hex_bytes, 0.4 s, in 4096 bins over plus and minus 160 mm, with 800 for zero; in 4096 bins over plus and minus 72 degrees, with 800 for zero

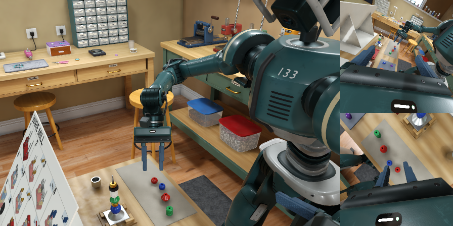R -50 565 778, 1 87 -49, -100 0 -3, 38. L 147 384 387, -53 17 83, 82 -17 55, 110. Base. Camera 630, 0 44 90, 100 0 0

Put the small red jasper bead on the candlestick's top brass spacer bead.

7AC7DF80A8188027D09DD800800800800800800000800800800
